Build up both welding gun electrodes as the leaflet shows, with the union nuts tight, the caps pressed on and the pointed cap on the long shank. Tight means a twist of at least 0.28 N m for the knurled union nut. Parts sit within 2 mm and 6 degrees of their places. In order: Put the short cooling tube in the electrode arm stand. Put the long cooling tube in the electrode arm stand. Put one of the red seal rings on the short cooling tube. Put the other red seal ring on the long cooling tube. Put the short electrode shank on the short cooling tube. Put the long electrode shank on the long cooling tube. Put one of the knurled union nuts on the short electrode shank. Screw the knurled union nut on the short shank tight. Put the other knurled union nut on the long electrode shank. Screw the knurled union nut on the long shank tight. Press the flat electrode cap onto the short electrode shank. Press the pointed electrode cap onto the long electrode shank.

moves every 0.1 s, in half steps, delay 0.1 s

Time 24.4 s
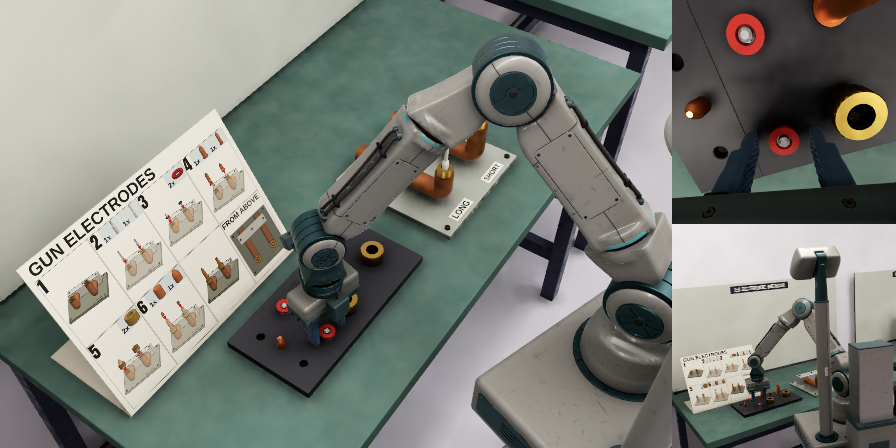C548 R484777444500600500576500565044e546659458

R500500500500500500460
R502500501500500500460
R502500501500500500474
hold
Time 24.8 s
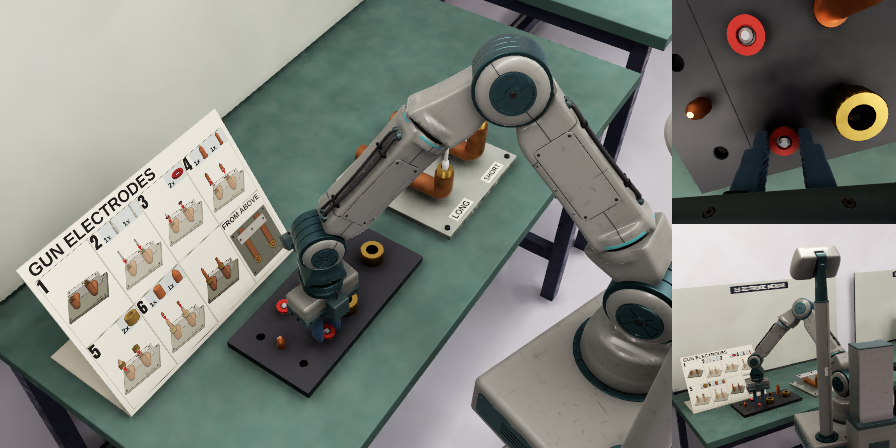C548 R484778445500600500576500565025e546659458

hold
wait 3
R502474501
R504448508
R518426528
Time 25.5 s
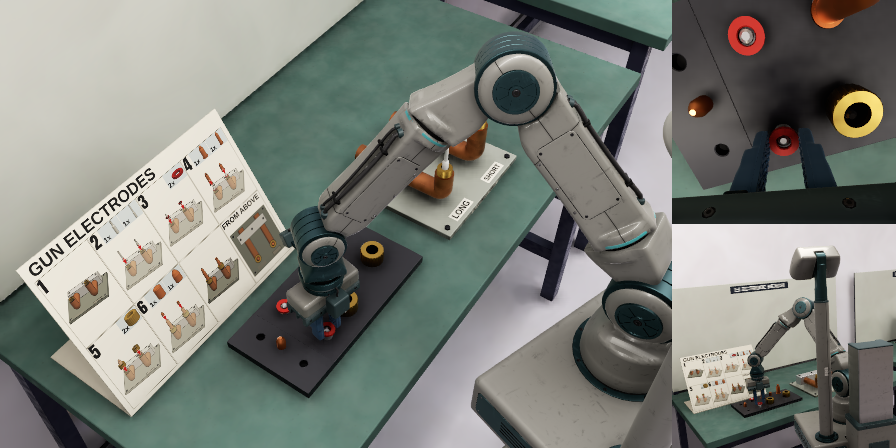C548 R484774445500600500575500566025e547659458

R537422552
R553428576
R560438590
R566452598
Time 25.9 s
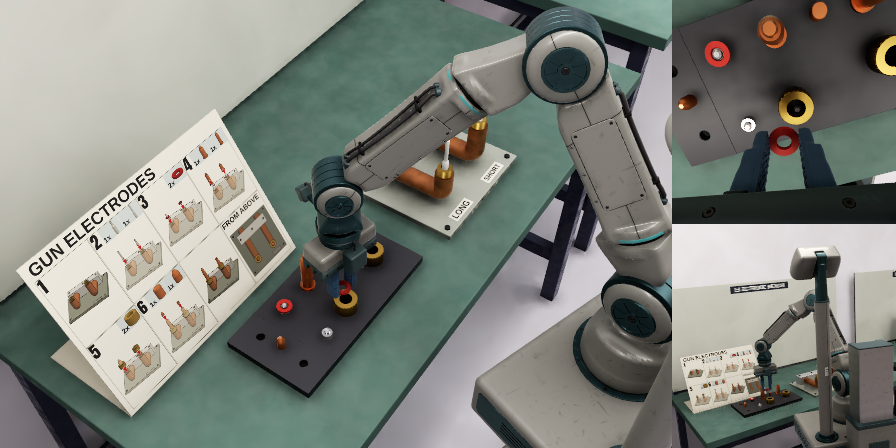C548 R492759457500600500576500566025e561650458

R569460601
R571464602500500500500
R568466602
R568466602e552488507
